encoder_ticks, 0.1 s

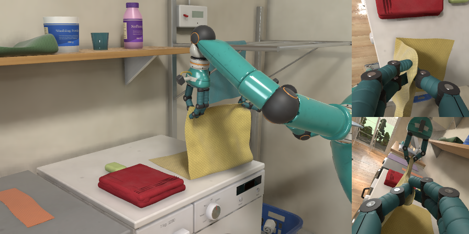R joints 95 4 -42 109 35 -50 83, 368 325 1069, 15 99 -4, 86 -11 50, 0, tips 0 -6 146, 12 5 147, -12 7 148. L joints -53 103 116 80 -77 113 -4, 401 554 1066, 18 -4 -98, 97 -13 19, 0, tips 0 5 147, 12 -5 147, -12 -4 148. Torso joints 333. Camera -362 1394 1317, 69 -69 -23, -71 -71 0
3129,2091,1575,3285,2446,1481,2992,0,0,-6,146,12,5,147,-12,7,148,1442,3225,3371,2961,1168,3328,2004,0,0,5,147,12,-5,147,-12,-4,148,333

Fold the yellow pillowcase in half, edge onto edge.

3129,2104,1587,3259,2475,1494,3003,0,0,10,138,12,-6,142,-12,-6,142,1434,3262,3356,2928,1154,3310,2000,0,0,-12,138,12,6,141,-12,10,142,334
